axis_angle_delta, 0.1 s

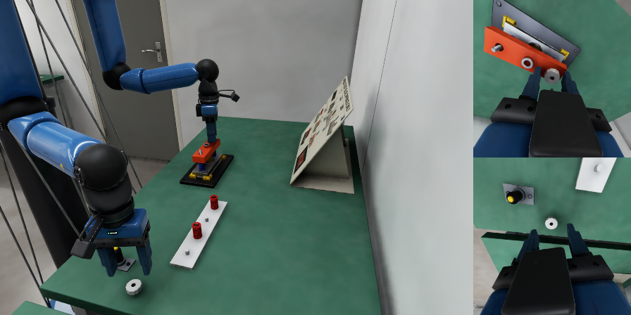R 307 -374 68, 0 0 -100, 100 9 0, 58. L 394 173 110, 0 0 -100, -10 100 0, 43. Base. Camera 556 -762 512, -7 88 -46, 100 7 -3

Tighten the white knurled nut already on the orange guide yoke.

right position: 0.0 0.0 0.0
left position: -0.1 0.0 0.0; rotation: 0.00 0.00 1.00 5.7; gripper: 3.9
base: 0.0 0.0 0.0
